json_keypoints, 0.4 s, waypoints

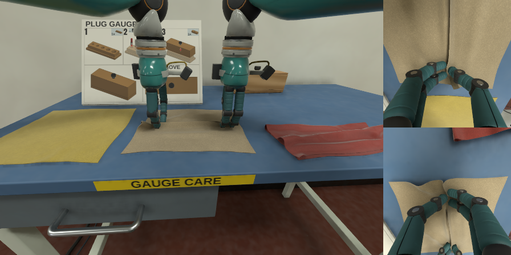R 540 -89 878, 1 1 -100, -100 1 -1, 0, tips 0 -8 146, 12 8 147, -12 9 147. L 538 86 878, 1 3 -100, -100 0 -1, 1, tips 0 10 146, 12 -10 147, -12 -7 147. Base. Head 0 29. Camera 197 0 1043, 88 0 -48, 0 -100 0
{"right": {"points": [539.0, -90.1, 997.8, 550.4, -89.5, 878.0, 530.4, -89.3, 877.7], "thumb": [0.0, -7.8, 146.1], "index": [11.5, 8.5, 146.6], "middle": [-11.5, 8.7, 147.2]}, "left": {"points": [536.5, 82.3, 997.7, 527.5, 86.1, 877.6, 548.8, 86.2, 877.9], "thumb": [0.0, 10.2, 146.2], "index": [11.5, -9.6, 146.6], "middle": [-11.5, -6.9, 147.5]}, "base": [0.0, 0.0, 0.000], "head": [0.001, 0.499]}

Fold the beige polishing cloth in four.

{"right": {"points": [539.6, -90.3, 993.2, 550.5, -90.0, 873.3, 530.5, -89.8, 873.1], "thumb": [0.0, -8.1, 144.7], "index": [11.5, 0.9, 146.6], "middle": [-11.5, 8.1, 146.9]}, "left": {"points": [538.1, 83.0, 994.5, 529.5, 87.1, 874.4, 549.5, 87.2, 874.6], "thumb": [0.0, 8.2, 145.2], "index": [11.5, -3.1, 146.4], "middle": [-11.5, -4.9, 146.5]}, "base": [0.0, -0.2, 0.000], "head": [0.002, 0.498]}
